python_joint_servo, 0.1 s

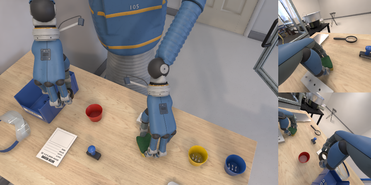R joints 160 8 -13 115 -17 -6 15, 661 -441 1055, 0 0 -100, 97 -26 0, 51, tips 27 33 198, 42 108 200, 11 112 199, -19 69 90. L joints 106 -9 46 57 90 34 -93, 887 -173 894, 7 -27 -96, -100 -6 -5, 60, tips 26 -34 198, 42 -120 200, 12 -120 200, -18 -65 102. Torso joints 214. Camera 1269 -324 1761, -59 18 -79, 30 95 0
right.servo_j([2.795, 0.137, -0.232, 2.008, -0.305, -0.113, 0.270])
right.gripper.move(0.051)
right.move_thumb(0.027, 0.033, 0.198)
right.move_index(0.042, 0.108, 0.200)
right.move_middle(0.011, 0.112, 0.199)
right.move_ring(-0.019, 0.069, 0.090)
left.servo_j([1.858, -0.154, 0.810, 0.998, 1.569, 0.594, -1.622])
left.gripper.move(0.060)
left.move_thumb(0.026, -0.034, 0.198)
left.move_index(0.042, -0.120, 0.200)
left.move_middle(0.012, -0.120, 0.200)
left.move_ring(-0.018, -0.065, 0.102)
torso.move(0.214)

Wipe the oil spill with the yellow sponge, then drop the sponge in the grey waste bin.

right.gripper.move(0.036)
right.move_thumb(0.028, 0.050, 0.195)
right.move_index(0.040, 0.100, 0.198)
right.move_middle(0.011, 0.104, 0.197)
left.servo_j([1.847, -0.179, 0.820, 0.972, 1.579, 0.609, -1.630])
left.gripper.move(0.045)
left.move_thumb(0.027, -0.041, 0.198)
left.move_index(0.042, -0.116, 0.199)
left.move_middle(0.011, -0.116, 0.199)
left.move_ring(-0.018, -0.065, 0.100)
